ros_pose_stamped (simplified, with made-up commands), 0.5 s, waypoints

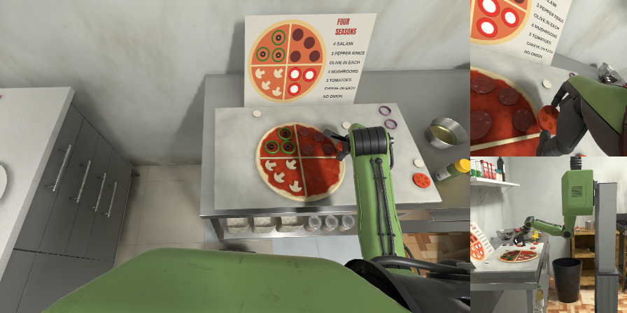R 497 -311 997, 2 -1 -100, 86 -51 2, 29, tips 16 17 109, 16 77 109, 6 45 64, -10 42 57. Camera 114 4 1623, 47 3 -88, 7 -100 0
pose: {position: {x: 0.4970, y: -0.3106, z: 0.9970}, orientation: {x: 0.869, y: 0.495, z: 0.006, w: 0.007}}
gripper: {position: 0.0288}
thumb: {thumb_x: 0.0156, thumb_y: 0.0169, thumb_z: 0.1088}
index: {index_x: 0.0158, index_y: 0.0767, index_z: 0.1094}
middle: {middle_x: 0.0063, middle_y: 0.0447, middle_z: 0.0644}
ring: {ring_x: -0.0098, ring_y: 0.0423, ring_z: 0.0569}

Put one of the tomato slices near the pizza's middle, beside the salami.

pose: {position: {x: 0.4642, y: -0.2567, z: 0.9963}, orientation: {x: 0.816, y: 0.578, z: 0.016, w: 0.018}}
gripper: {position: 0.0272}
thumb: {thumb_x: 0.0159, thumb_y: 0.0189, thumb_z: 0.1086}
index: {index_x: 0.0157, index_y: 0.0749, index_z: 0.1089}
middle: {middle_x: 0.0063, middle_y: 0.0447, middle_z: 0.0643}
ring: {ring_x: -0.0098, ring_y: 0.0415, ring_z: 0.0576}
